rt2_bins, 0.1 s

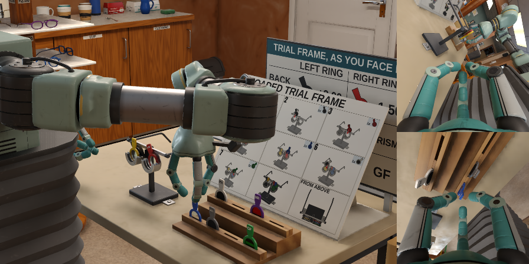R 404 -229 90, 0 0 -100, -100 3 0, 27, tips 0 -22 147, 19 11 147, -19 11 146. L 372 122 104, 15 -98 -11, 3 -10 99, 11, tips 0 14 147, 12 -7 146, -12 -7 146. Base. Camera -440 -1166 633, 64 70 -31, 74 -68 0

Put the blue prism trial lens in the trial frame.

0 128 128 127 128 128 128 205 128 128 128 128 128 128 128 128 128 128 128 128 128 128 128 234 128 128 128 128 128 128 128 128 128 128 128 128
